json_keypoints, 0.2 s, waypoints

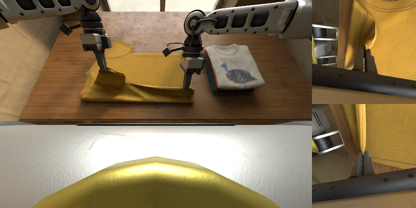R 314 -121 843, -58 0 -81, 81 0 -58, 3. L 385 211 871, -58 0 -81, 81 0 -58, 4. Base. Head 0 69. Camera 96 0 1228, 36 0 -93, 0 -100 0
{"right": {"points": [383.5, -120.5, 940.9, 304.5, -120.6, 849.9, 323.3, -120.6, 836.5]}, "left": {"points": [454.8, 210.7, 968.1, 394.5, 210.5, 863.6, 374.8, 210.5, 877.8]}, "base": [0.0, 0.0, 0.000], "head": [0.000, 1.201]}

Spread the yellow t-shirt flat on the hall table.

{"right": {"points": [402.6, -120.7, 921.9, 315.1, -120.7, 839.2, 330.8, -120.7, 825.2]}, "left": {"points": [478.7, 210.8, 928.7, 409.1, 210.5, 830.1, 389.8, 210.6, 847.1]}, "base": [0.1, 0.0, 0.000]}
